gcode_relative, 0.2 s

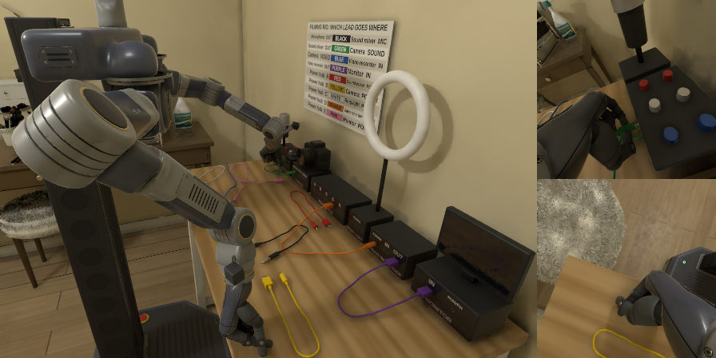R 251 -495 26, 61 -35 -71, -77 -3 -64, 0, tips 30 55 118, 19 39 121, 6 45 63, -10 43 56, -22 42 51. L 547 312 29, 30 0 -95, 15 -99 5, 1, tips 17 -35 106, 19 -56 108, 7 -45 62, -11 -43 56, -22 -42 51. Base. Camera 131 -900 567, 27 87 -43, 96 -29 0

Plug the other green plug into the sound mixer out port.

T2 G91 G1 X1.2 Y-0.5 Z0.6 A0.0 B0.0 C0.0 S0.5
